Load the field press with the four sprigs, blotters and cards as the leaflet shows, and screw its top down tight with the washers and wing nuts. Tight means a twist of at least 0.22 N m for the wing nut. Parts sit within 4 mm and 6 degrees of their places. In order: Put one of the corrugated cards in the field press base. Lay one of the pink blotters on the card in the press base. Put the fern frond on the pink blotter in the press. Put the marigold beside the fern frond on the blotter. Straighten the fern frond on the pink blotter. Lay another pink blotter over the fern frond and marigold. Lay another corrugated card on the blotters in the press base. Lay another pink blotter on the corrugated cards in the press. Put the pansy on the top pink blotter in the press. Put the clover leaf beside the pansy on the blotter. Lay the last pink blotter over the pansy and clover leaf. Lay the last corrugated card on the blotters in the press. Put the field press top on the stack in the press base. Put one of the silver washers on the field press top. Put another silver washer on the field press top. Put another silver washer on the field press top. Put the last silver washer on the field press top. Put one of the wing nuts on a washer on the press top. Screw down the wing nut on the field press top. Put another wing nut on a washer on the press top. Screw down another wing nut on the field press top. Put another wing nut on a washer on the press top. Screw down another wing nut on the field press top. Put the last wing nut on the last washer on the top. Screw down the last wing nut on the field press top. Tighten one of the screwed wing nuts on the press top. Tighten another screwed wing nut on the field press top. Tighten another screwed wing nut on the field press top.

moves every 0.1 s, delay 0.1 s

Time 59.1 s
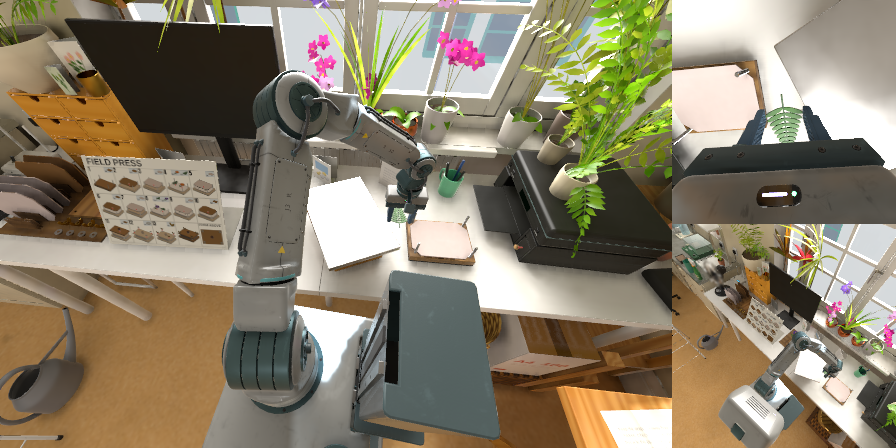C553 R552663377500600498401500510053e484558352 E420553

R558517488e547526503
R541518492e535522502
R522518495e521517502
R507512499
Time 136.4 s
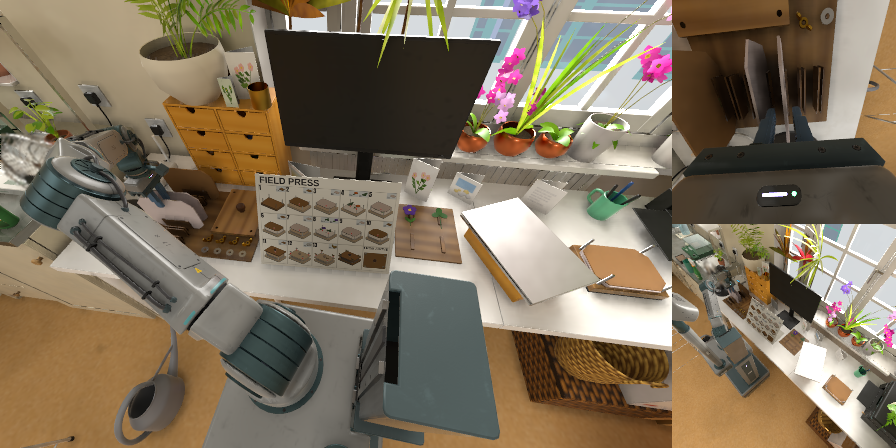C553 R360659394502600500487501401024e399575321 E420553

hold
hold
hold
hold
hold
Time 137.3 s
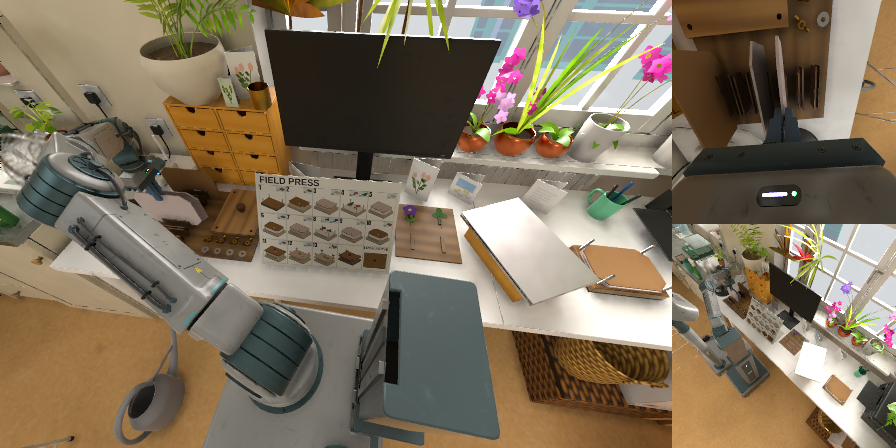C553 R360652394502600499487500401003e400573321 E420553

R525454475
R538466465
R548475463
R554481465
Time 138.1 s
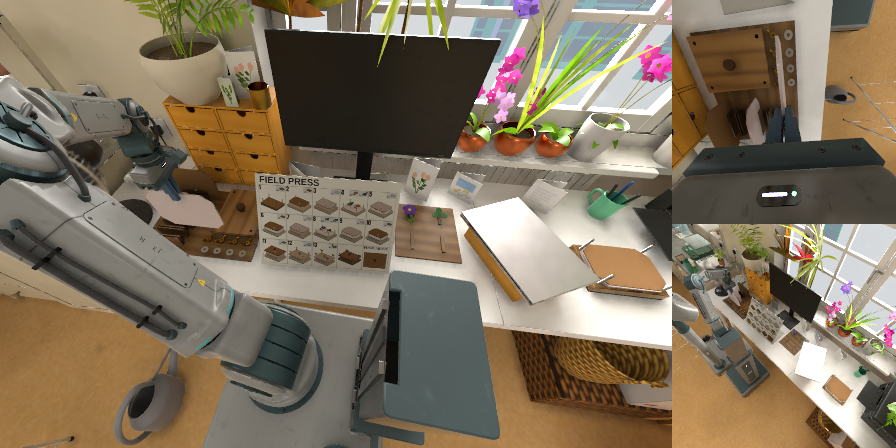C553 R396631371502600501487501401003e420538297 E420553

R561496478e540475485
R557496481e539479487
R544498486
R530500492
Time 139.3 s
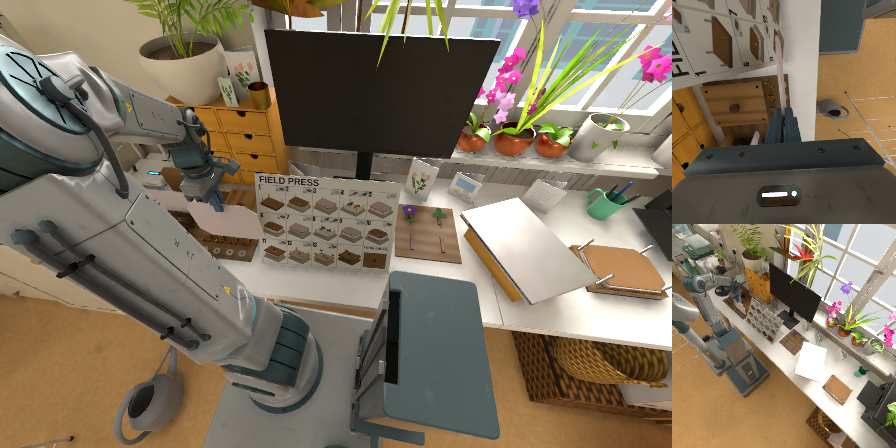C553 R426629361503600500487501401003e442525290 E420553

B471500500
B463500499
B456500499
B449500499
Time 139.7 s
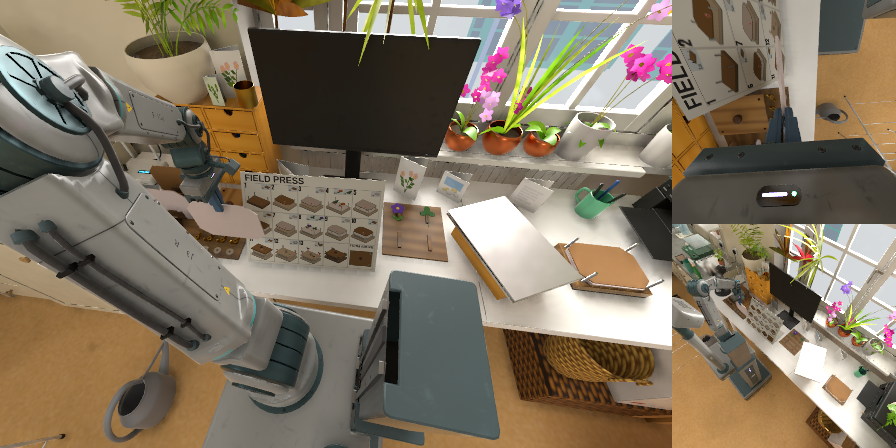C553 R426629361503600500487501401003e440525290 E420553

B443500500
B437500499
B433500499
B430500499
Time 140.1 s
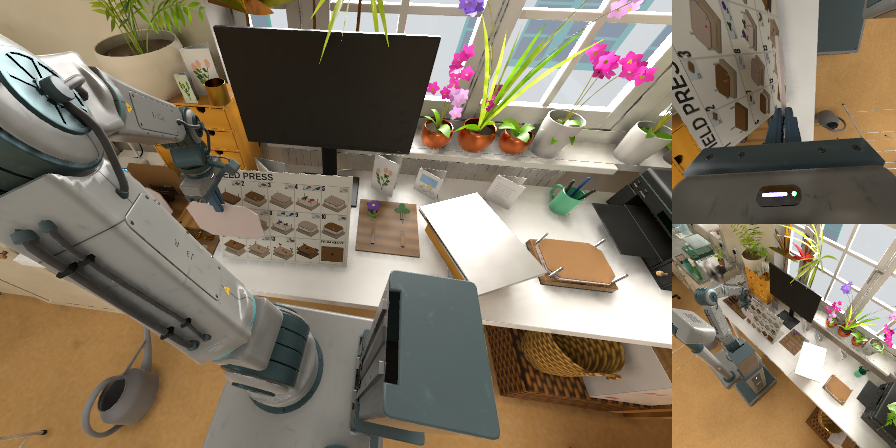C553 R426629361503600500487501401003e438525290 E420553

B427500500
B426500500
B426500500
B426500499
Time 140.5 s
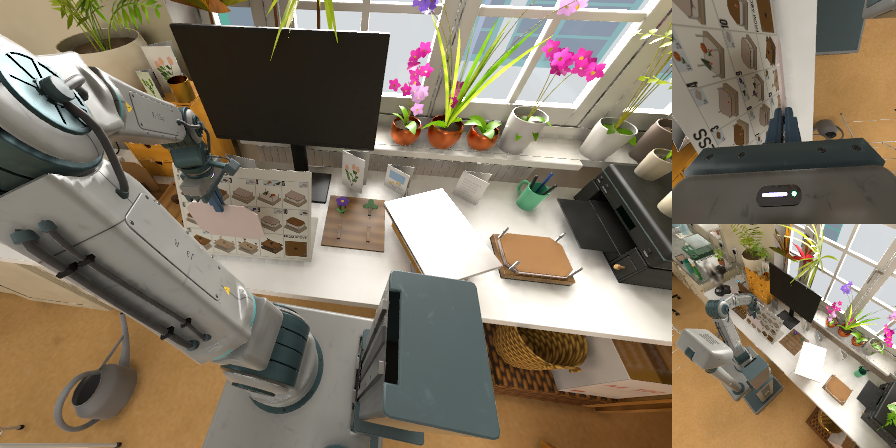C553 R426629362502600500487501401003e438525290 E420553

B428500499
B431500499
B435500500
B439500500
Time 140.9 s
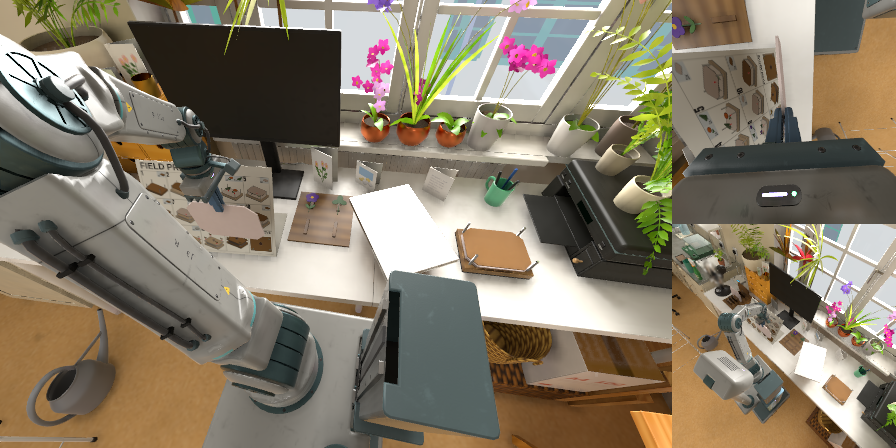C553 R426629361502600500487501401003e438525290 E420553

B444500500
B451500500
R499500500 B458500500
B466500500
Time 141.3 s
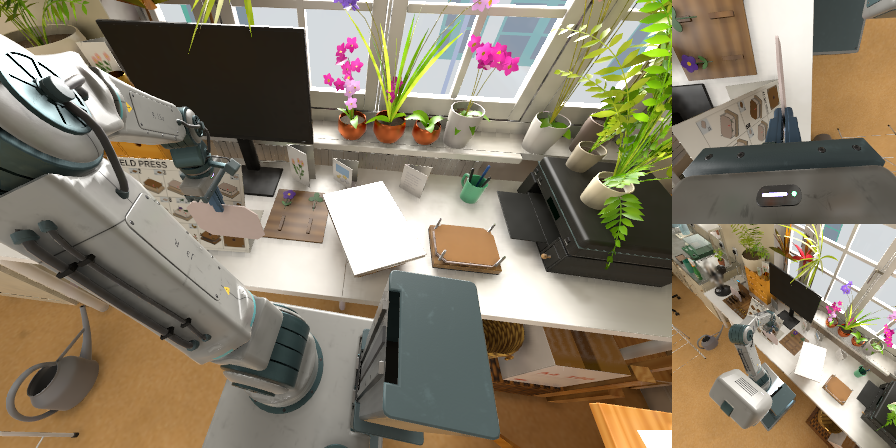C553 R426629361502600500487501401003e439525290 E420553

B473500500
B482500500
B491500500
hold
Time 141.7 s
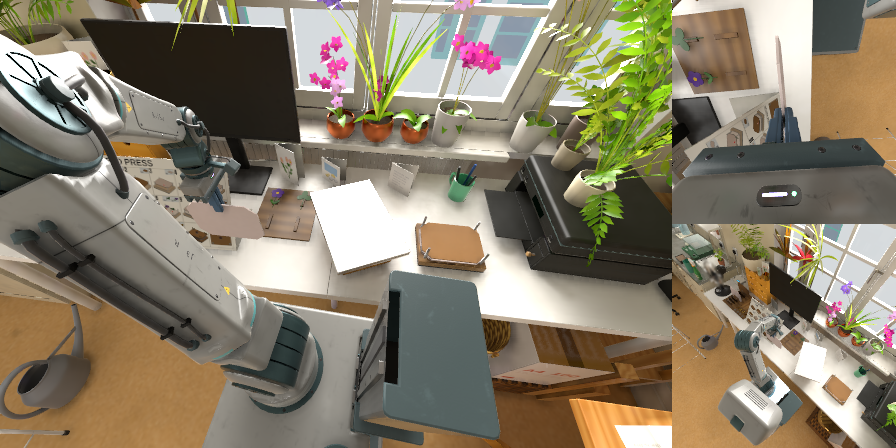C553 R426629361502600500487501401003e441525290 E420553

hold
hold
hold
R512498503501504500500
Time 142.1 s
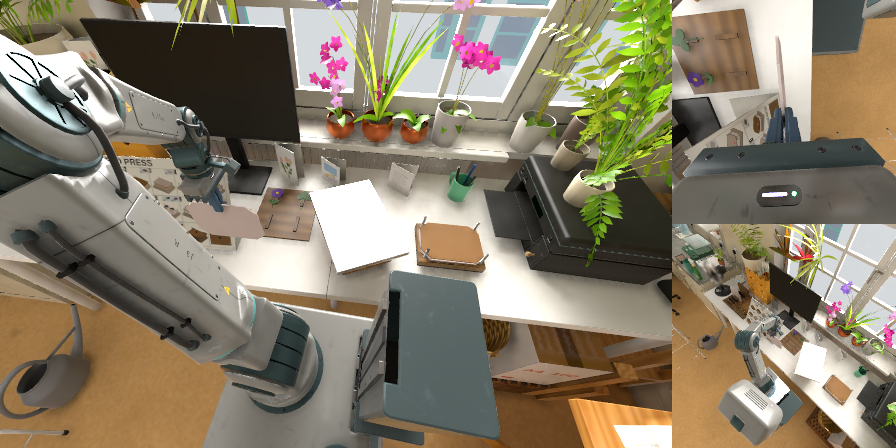C553 R426629361502600500487501401003e442525290 E420553

R526496507502509500500
R545494513504516500500
R557493517505521500500
R564493518506524500500
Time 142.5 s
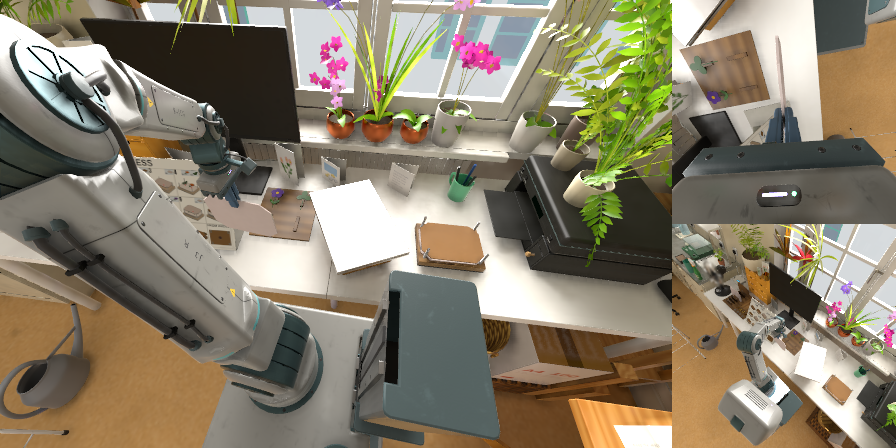C553 R439628365503600504471504404003e446523290 E420553

R566493518507526501500e516496502
R567494516508527502500e514497502
R567494514508528502500
R568495514508530503500
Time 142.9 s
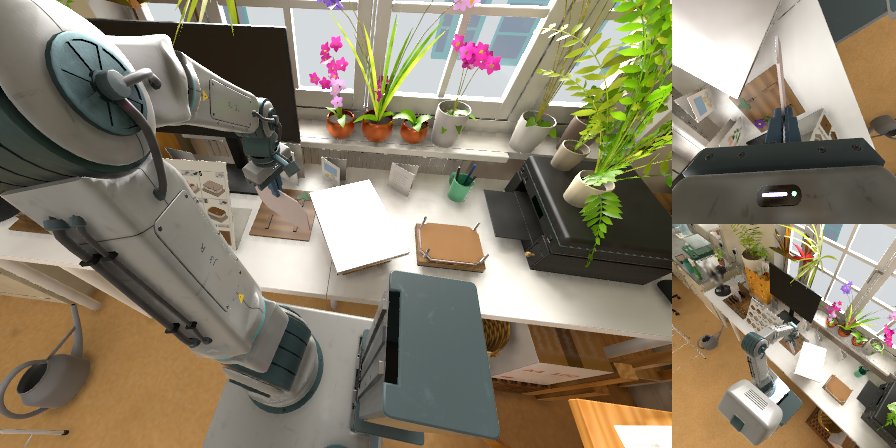C553 R466625372503599513438512423003e453522291 E420553

R567495514509531504500
R567496513509532505500
R567496510509532506500
R565497510509532507500e506505523
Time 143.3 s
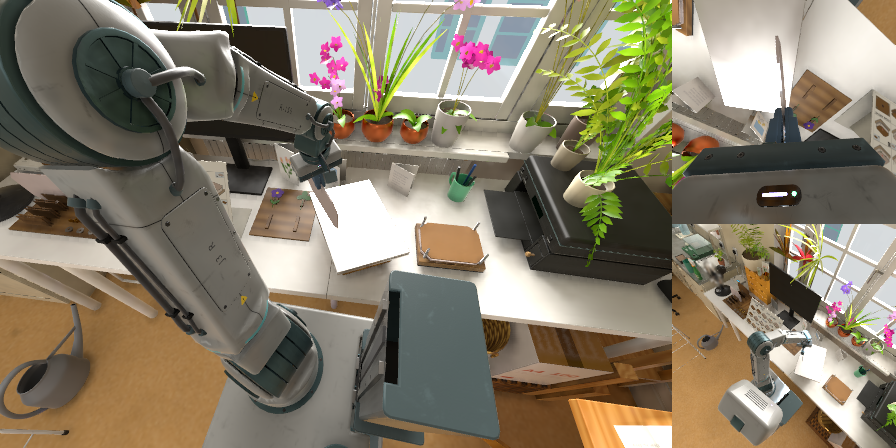C553 R493623377504597523410513459003e458522295 E420553

R563497510510532508500e507507526
R562498509510531509500e511508528
R562498507510531510500e516508530
R562498507510531511500e520510532
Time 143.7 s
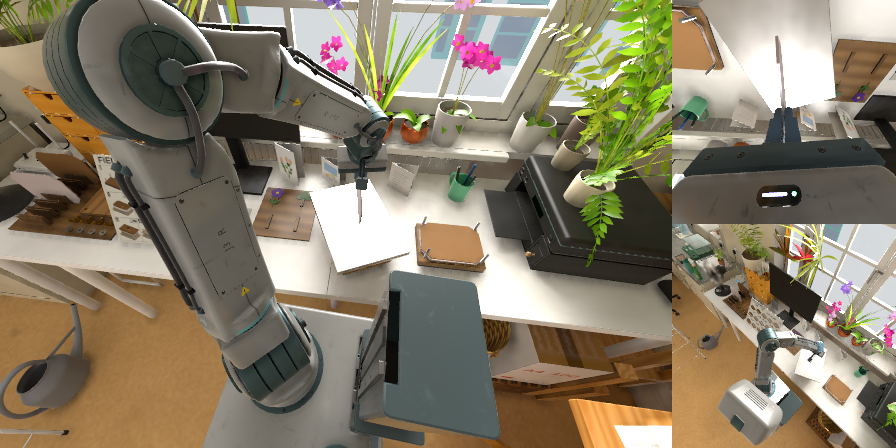C553 R519623380505594534400503505003e461524306 E420553

R562499506510530512500e524512532
R562501502511530513500e528514531
R561503498511529514500
R556506494511529515500
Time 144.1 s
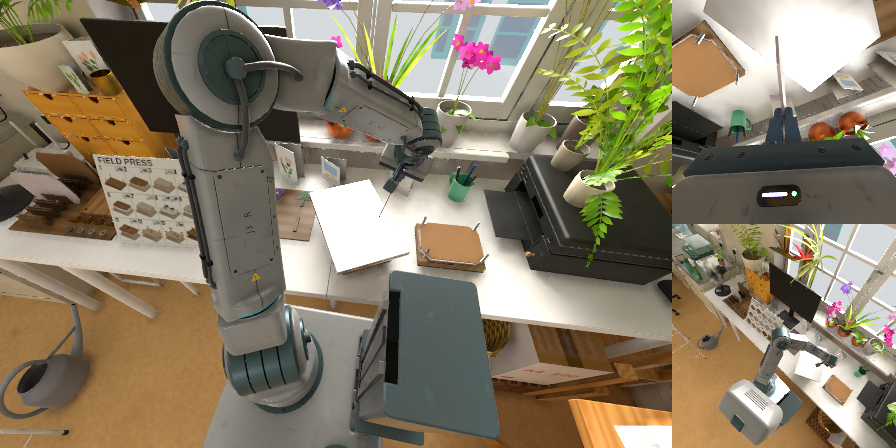C553 R544623382505589545413482546003e471529319 E420553

R554509490510529515500
R551511483511528516500
R549513477511527517500
R548516471511527518500
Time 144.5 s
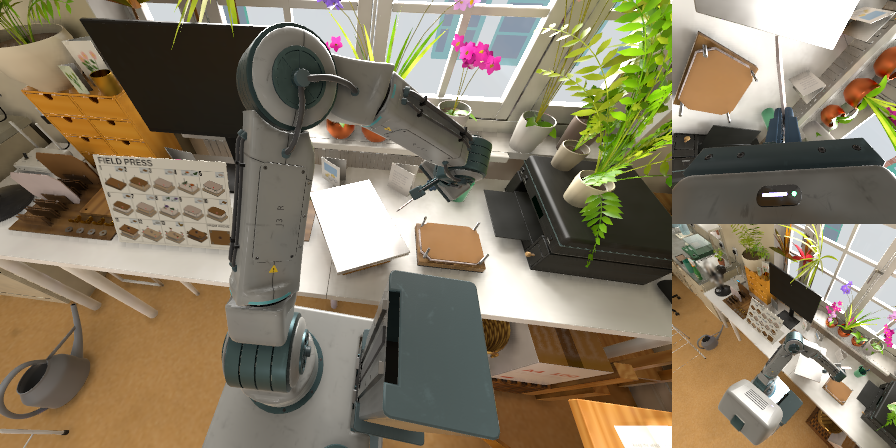C553 R566627378506583556444456571003e486536328 E420553

R546519467511526519500e546520508
R544524466512525520500e549524505
R540528467514522519500e552526501
R531534473516517515500
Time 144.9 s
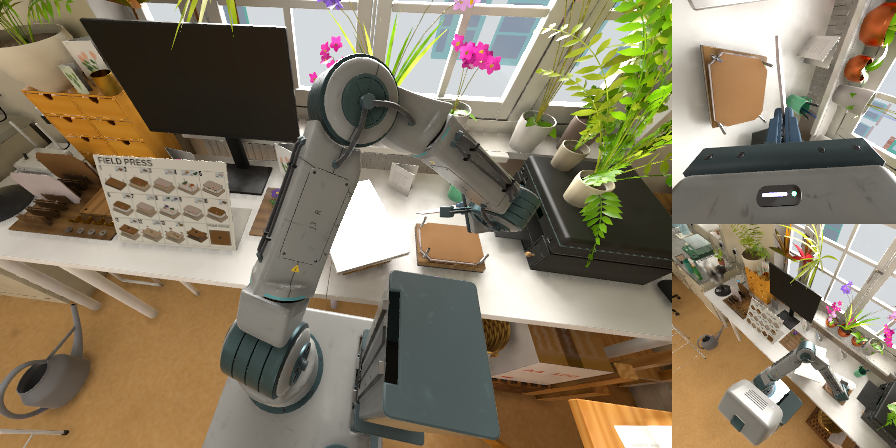C553 R584635365506574566488434575003e505543331 E420553

R521539479518512510500
R510542485519506504500
R503540490518502500500
R500533493515501499500
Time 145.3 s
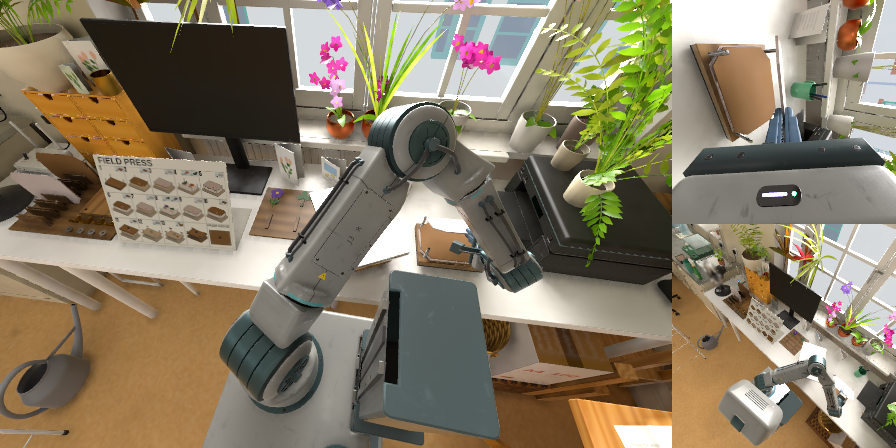C553 R592653357509553584506415553003e530560329 E420553

R500523496511500499500
R500512497506500499500
hold
hold
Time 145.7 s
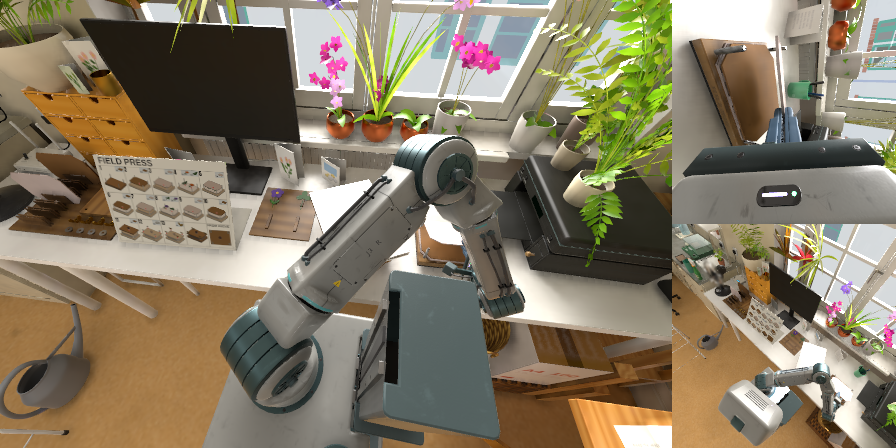C553 R592660355510544589505410544003e537567328 E420553

hold
hold
hold
R500507504
R501514507
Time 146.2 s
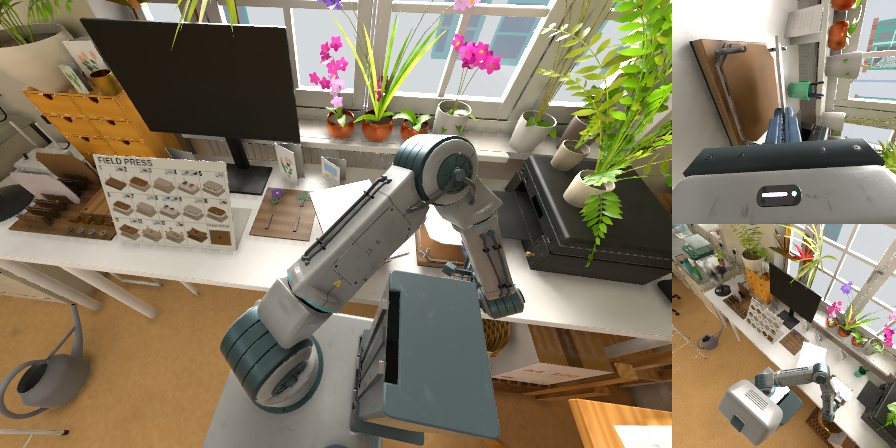C553 R592660355510544589505410544003e537567328 E420553

R501517510
R502514509
R502509509
R501506508
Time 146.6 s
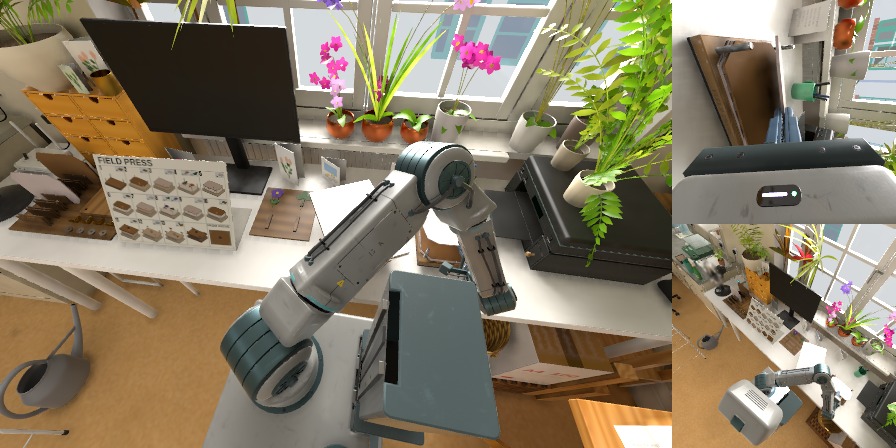C553 R593666359509544589505410544003e538571330 E420553

R500502506
hold
R501500502
hold
R501500502501500500538
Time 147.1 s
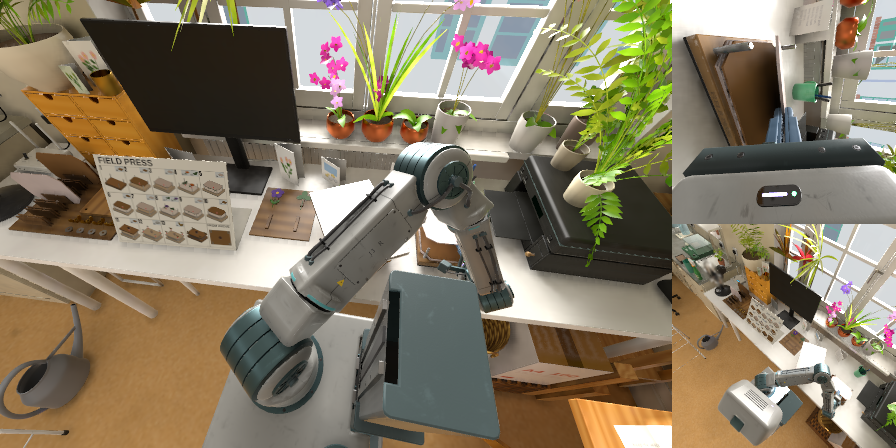C553 R593667361509545589506411544003e538572331 E420553

hold
hold
hold
R500500500500500500534
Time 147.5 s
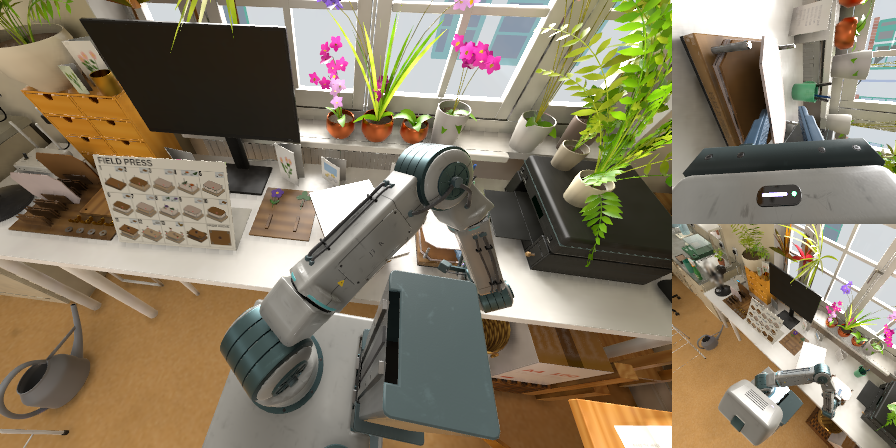C553 R593667361509544589506410544041e538573330 E420553

hold
hold
hold
R500500500500500500535
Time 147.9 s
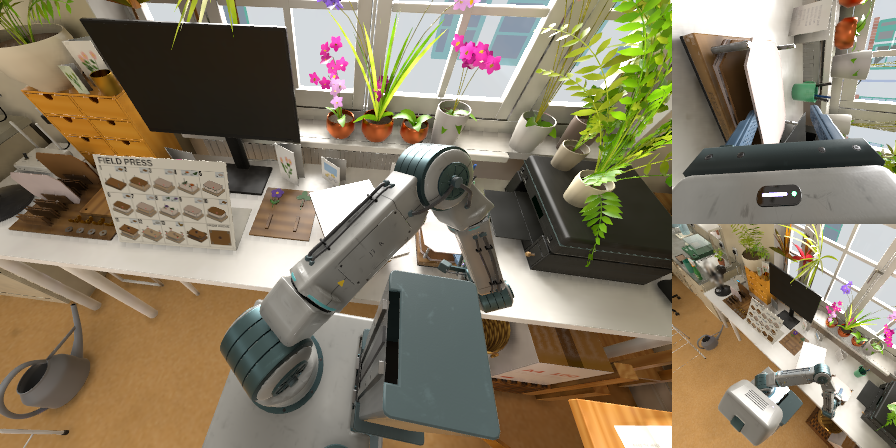C553 R593667361509544589506410544075e539573331 E420553

hold
hold
hold
R500500499
R499501494
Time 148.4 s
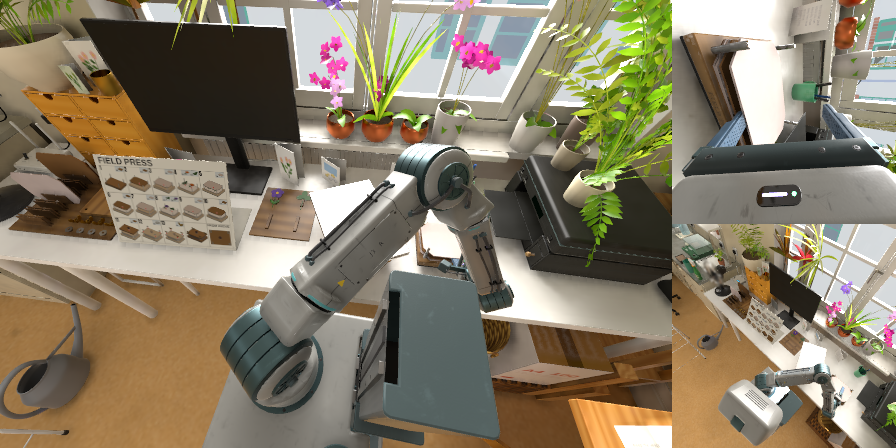C553 R593667361509544589506410544110e539573331 E420553

R499501489499500500500
R498497485497500500500
R498491485493500501500
R498481490484499502500
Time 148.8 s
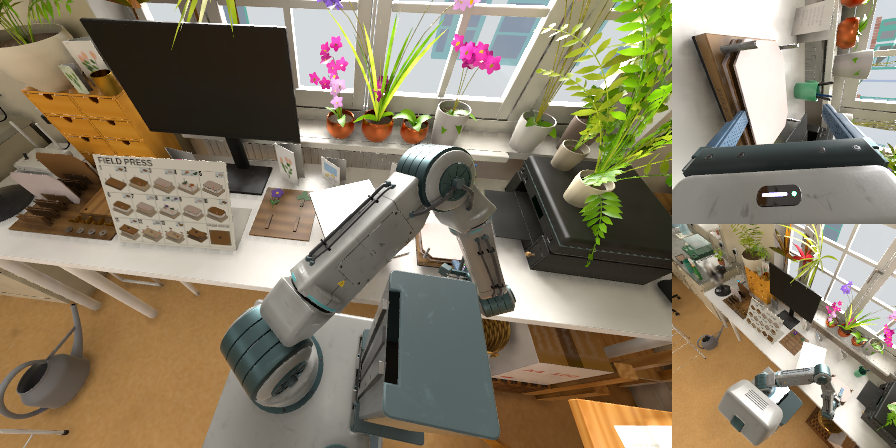C553 R593667358509546588506411545110e539572330 E420553

R499473495476499503500
R500468498472500504500e454466515
R500468497472500503500
R501474497477500502500
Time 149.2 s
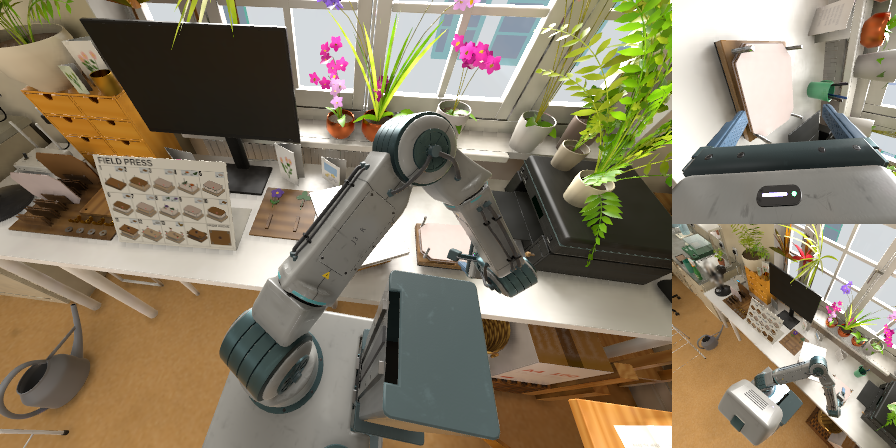C553 R592657355506569572509428569110e526560333 E420553

R501481498484501501500
R501491499492501501500
hold
R500500500
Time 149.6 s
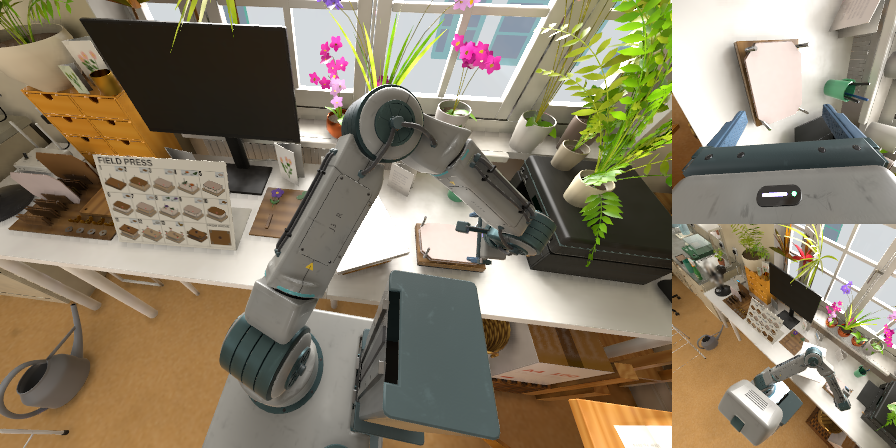C553 R593649354505585553511447584110e516555336 E420553

hold
hold
R489501507498496498462
R476501515496493496500
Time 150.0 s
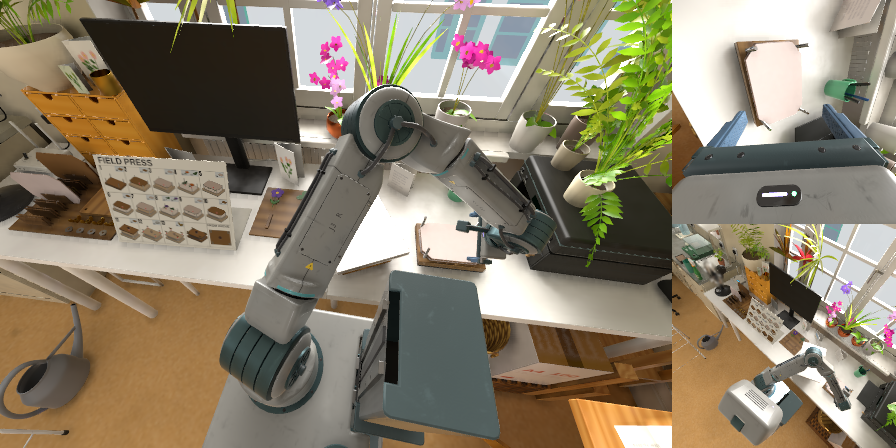C553 R592649354505585552510447584110e516555336 E420553

R461500525494488494500
R451500532493485493500
R445500536492483492500e449488511
R443501537491482492500e447491510
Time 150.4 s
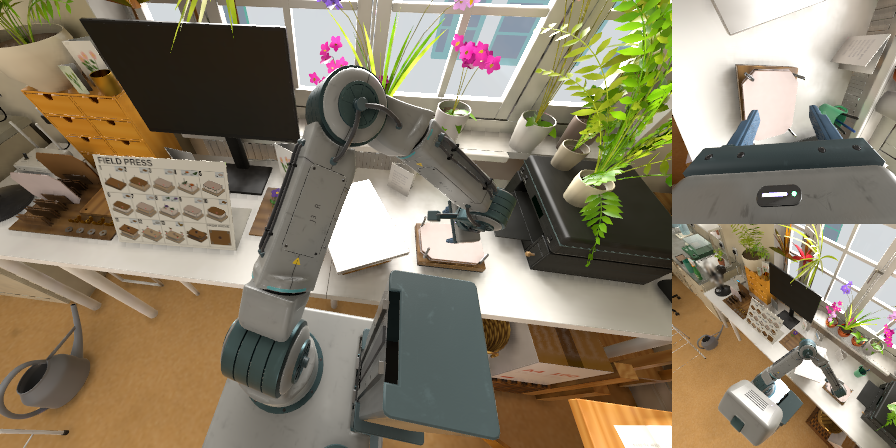C553 R575649365504589546490455589072e503550339 E420553

R443501536491481492500e449492507
R443500535492481493500e451493503
R442499535492481494500e453496502
R442499535492481494500e454499502
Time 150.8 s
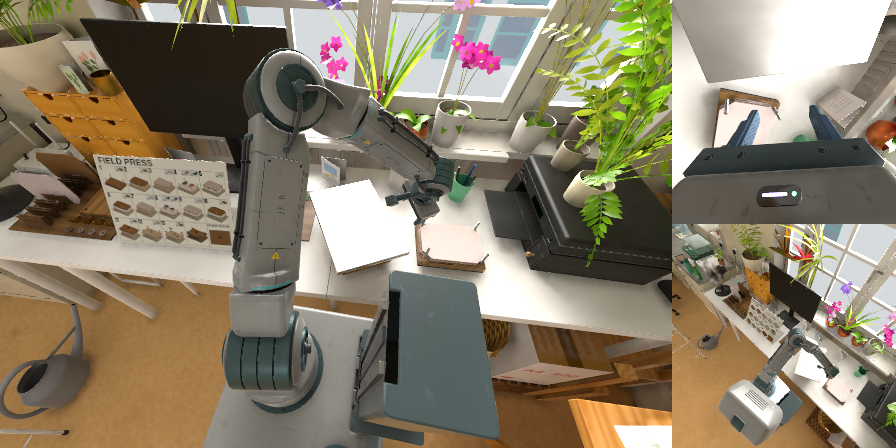C553 R549650381503594534459470586072e477546342 E420553

R442499536492481494500e456502501
R441499536492481495500e457505501
R441499536492481496500e460508502
R442500536492480496500e463511503
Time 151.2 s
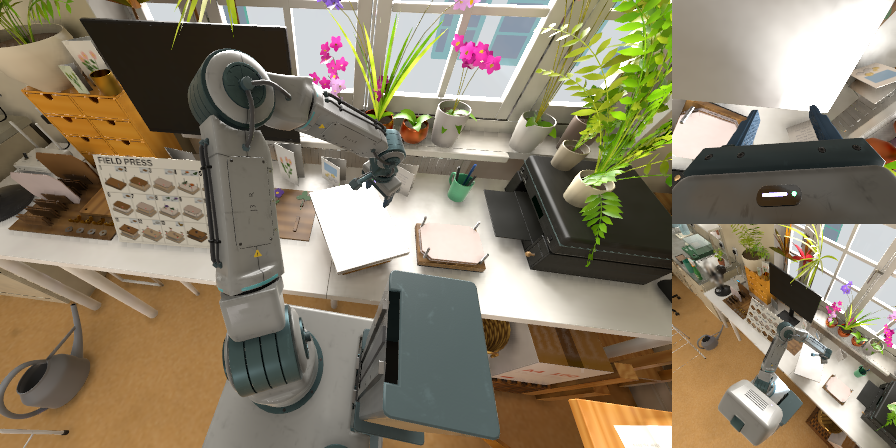C553 R527649394503597525437482576072e463547343 E420553

R442501536492480497500e466514504
R441501536493481497500e469516504
R442503534493481498500e472517505
R442506532493481498500
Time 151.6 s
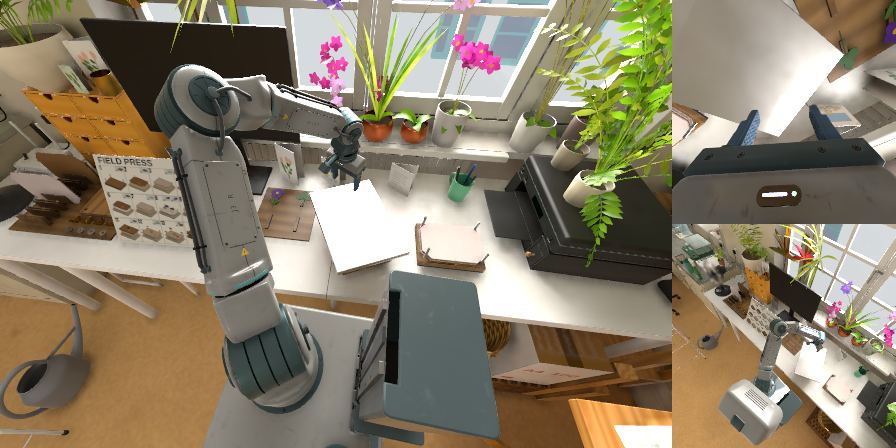C553 R503649408502599515418493557072e448553344 E420553

R441513531494483499500
R440519531494484499500
R440524529495485500500
R442528526495487500500e481532511
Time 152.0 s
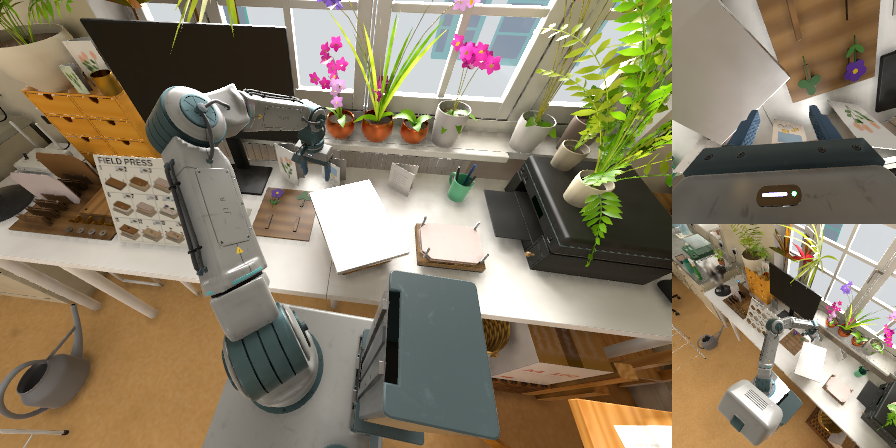C553 R476657422501600505406500533072e437565348 E420553

R444531522496489500500e482534511
R444534519497490500500e483535510
R447537517498491501500e486535509
R451537514498493501500e488536509
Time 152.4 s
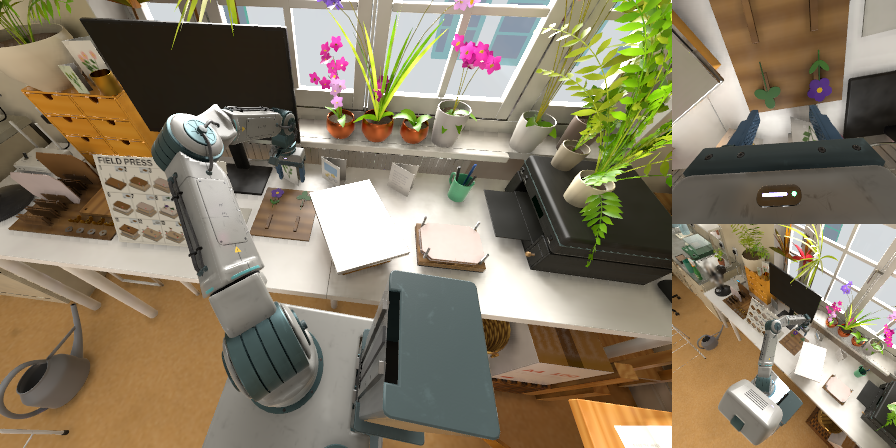C553 R456669430501600500402501520072e431576352 E420553

R462531510498495501500
R474522506
R488511503500498500500
hold
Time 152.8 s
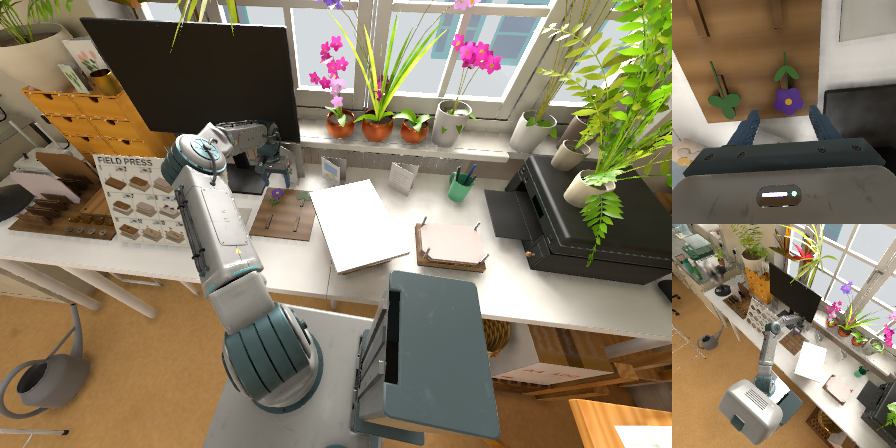C553 R442680433501600497401501514072e428588355 E420553

hold
hold
R500500500
hold
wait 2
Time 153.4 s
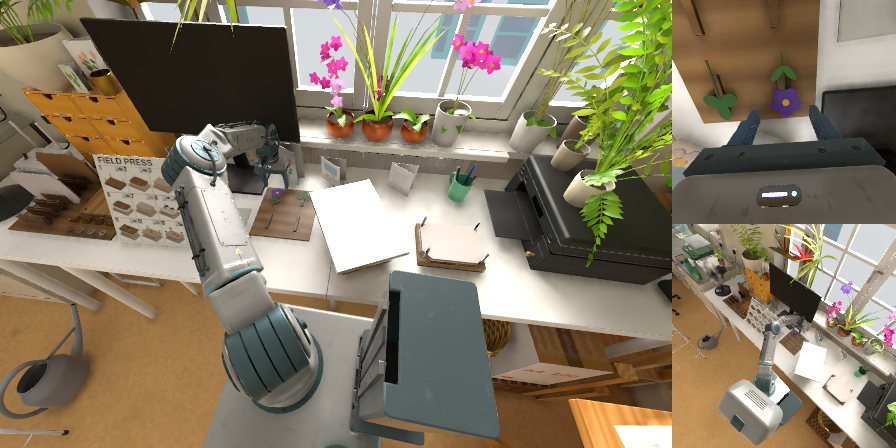C553 R441681434501600498401501513072e427589355 E420553

hold
R501500500
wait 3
R499508498
R498517496
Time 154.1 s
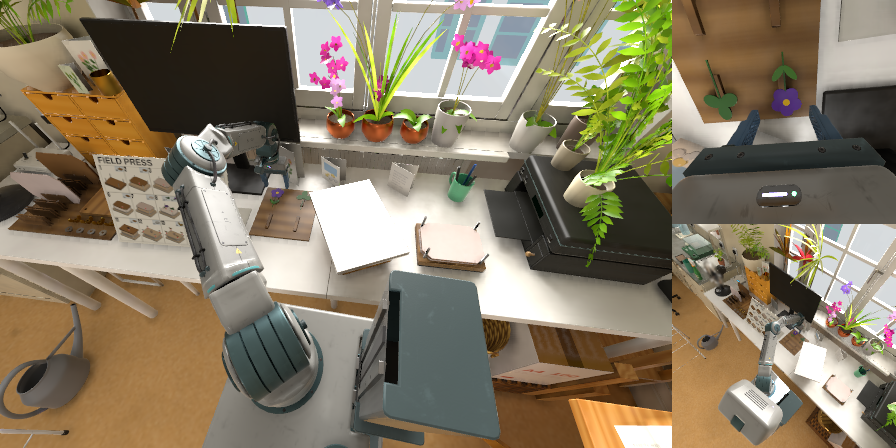C553 R441681434501600498401501513072e428589355 E420553

R498521496
R499518498
R500511499
hold
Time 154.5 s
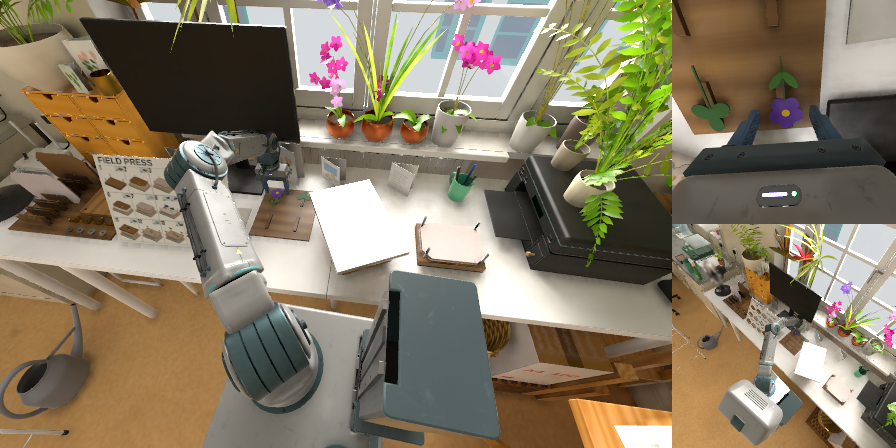C553 R441689432501600498401501513072e427593356 E420553

hold
R500499500501500501473
hold
R500500500500500500500
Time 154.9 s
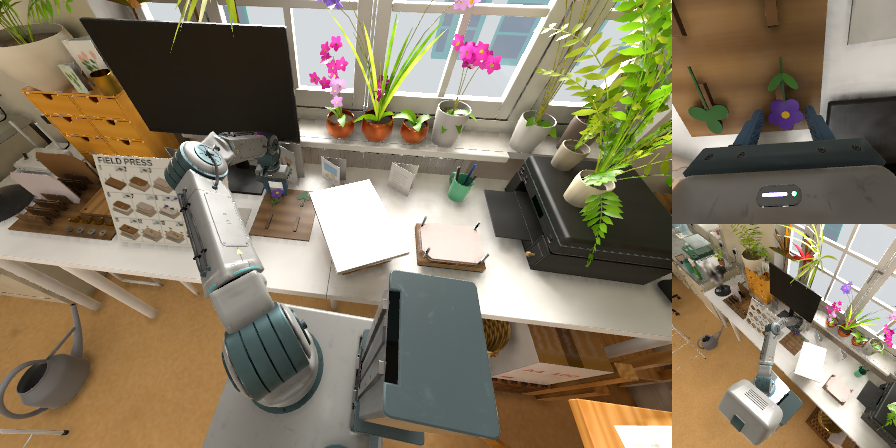C553 R441689432500600498401500513050e427592356 E420553

hold
R500500500
R500499500500500500493
R500500500500500500504
R500500500
hold
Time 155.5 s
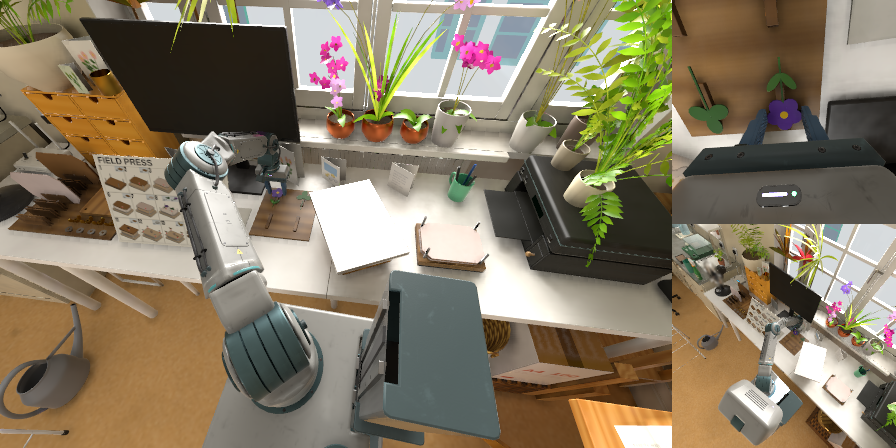C553 R441689432501600498401501513049e427593356 E420553

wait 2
R502486499
R506472498
R520458494e503470492
R535453489e508464491
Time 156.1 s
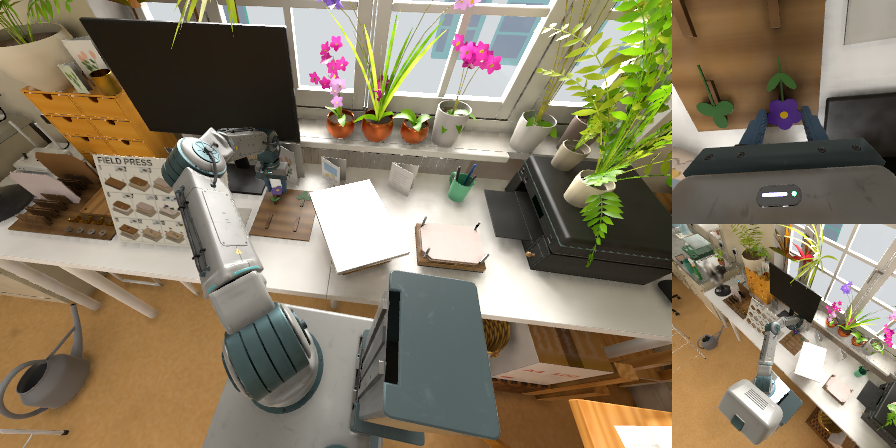C553 R442683432500600498401501513049e427589355 E420553

R548454485e514461491
R555459482e519464493
R559465481e522469495
R562470481e525473496
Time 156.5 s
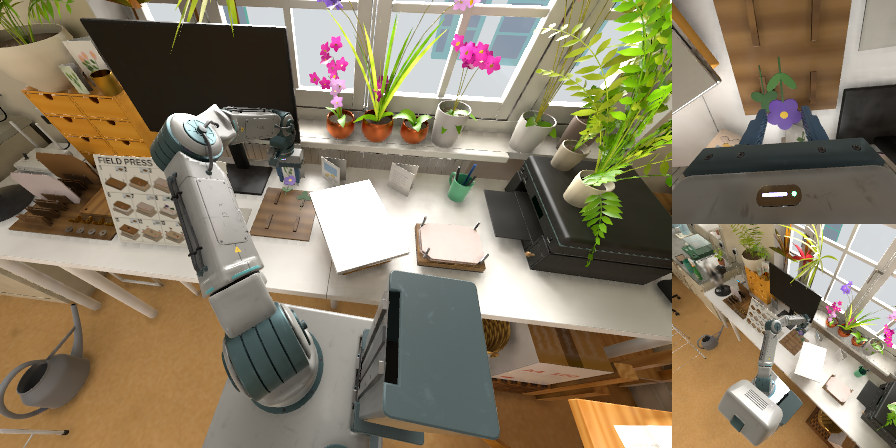C553 R460665427500600499401500513049e432573351 E420553

R564478479e527478499
R565486477e528482500
R565494475e529487502
R565499475e531491504
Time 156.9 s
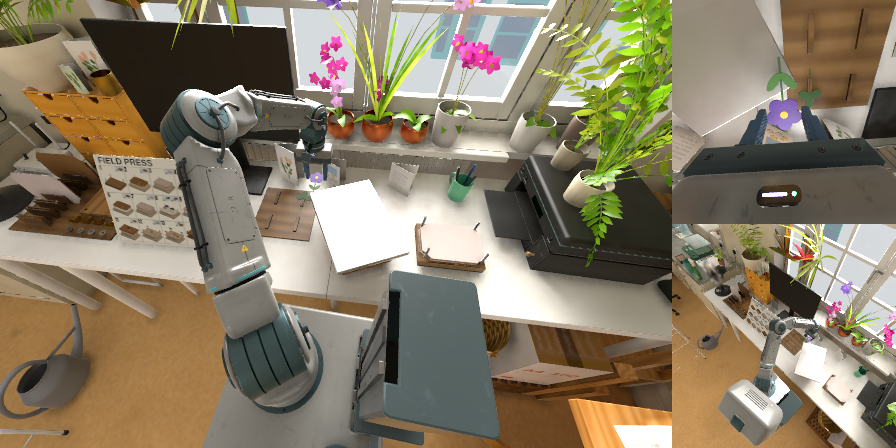C553 R486656418500600498401500513049e443563350 E420553

R565500475e533493505
R566500474e536495505
R567499474e538497505
R567499475e540500505
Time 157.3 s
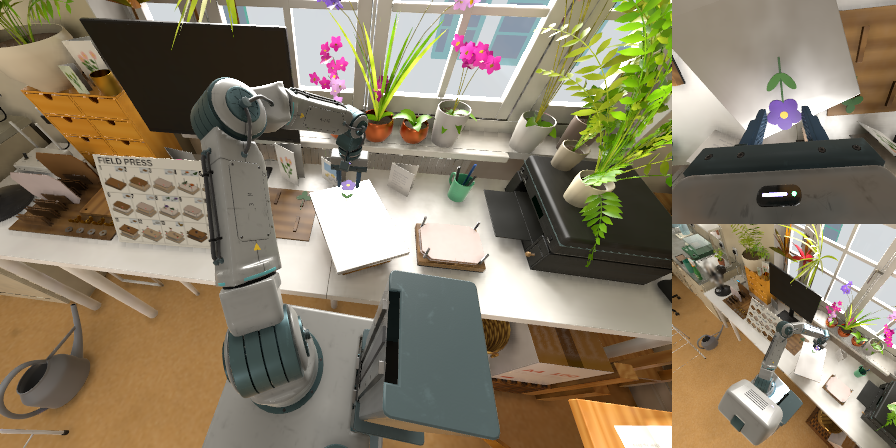C553 R513655407500600498401500513049e457560352 E420553

R567501476e542503505
R566502476e543506505
R566504476e545508504
R565506474e546511503
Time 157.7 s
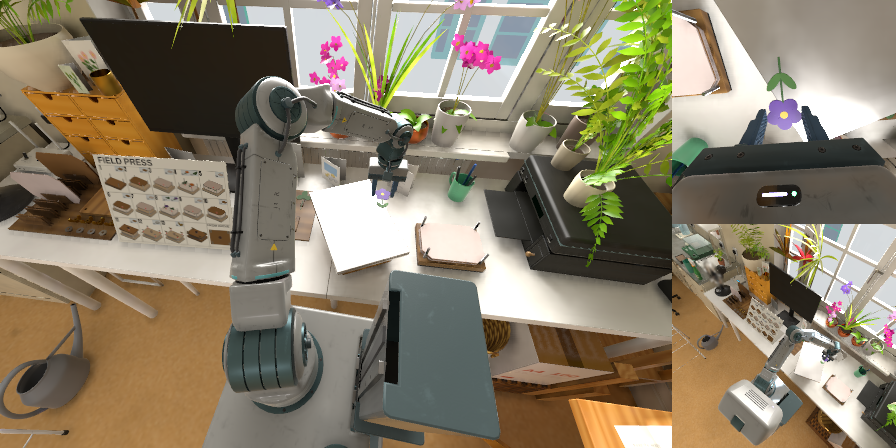C553 R541656397500600498401500513049e475561354 E420553

R564511472e546513501
R562515470e547515499
R560518470e547518497
R556519472e545520495
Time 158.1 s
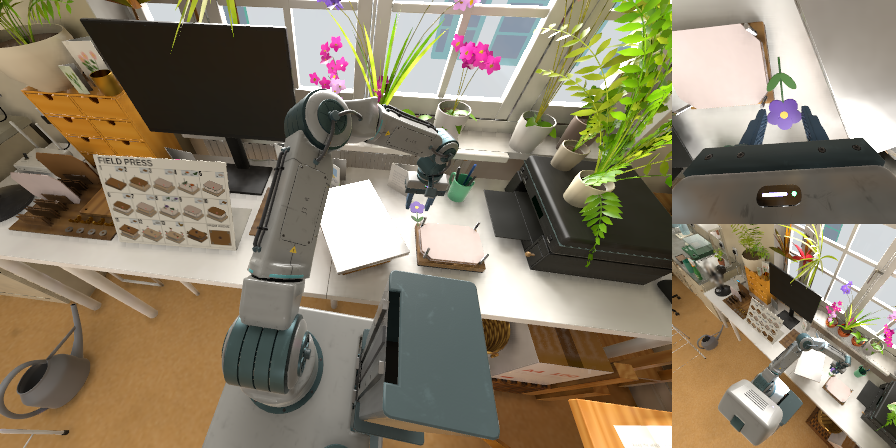C553 R567660386500600498401500513049e494567355 E420553

R540520479e534518496
R522521487e520515499
R508514495
hold
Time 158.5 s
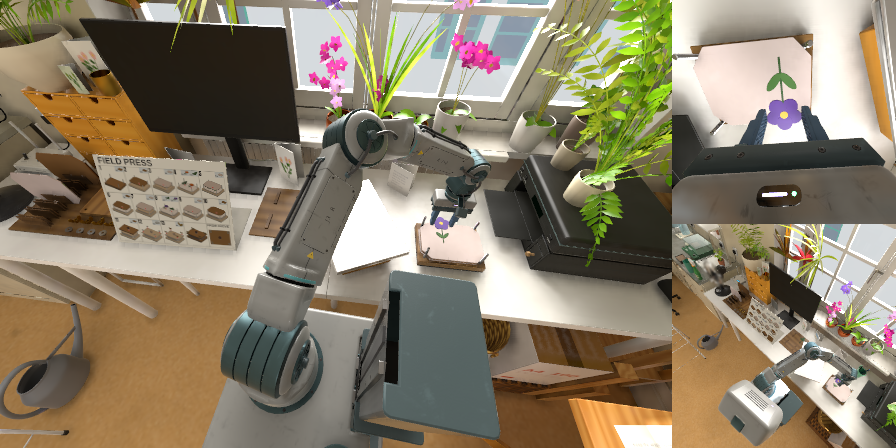C553 R584668377500600498401500513049e509574354 E420553

hold
hold
hold
hold
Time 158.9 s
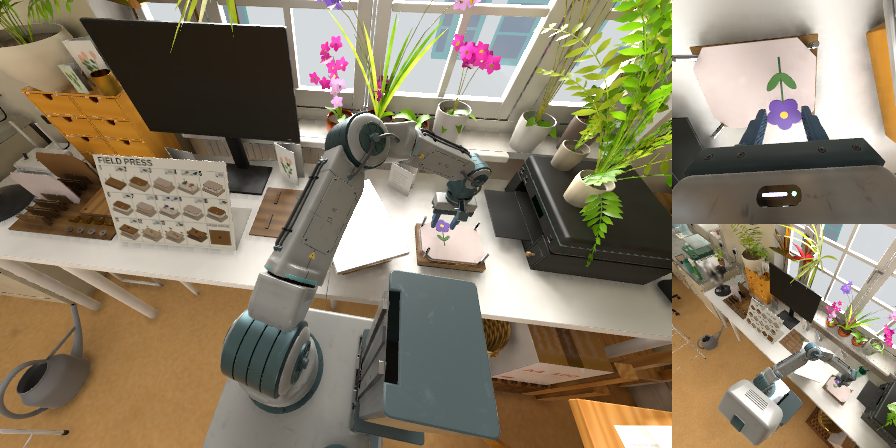C553 R585670377501600498401501513049e509575354 E420553

R500508500
R500517500500499500500
R500521500
R500518501
R500515500
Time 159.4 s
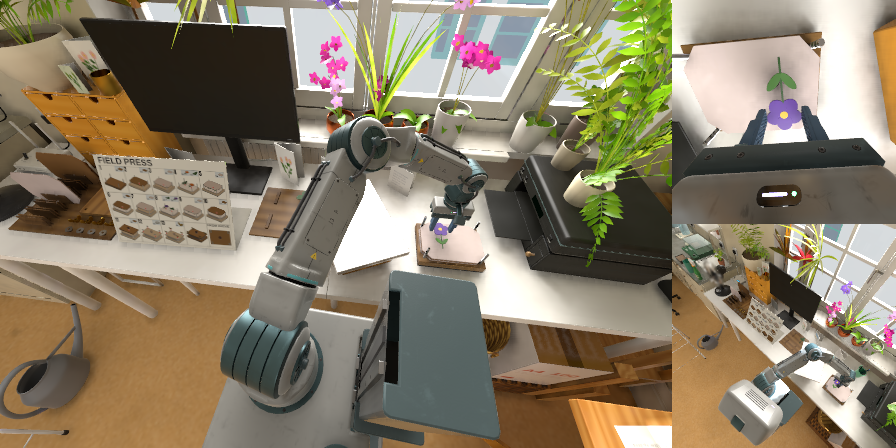C553 R585675377500600498401501512049e511578355 E420553

R500513500
R500508500
hold
hold
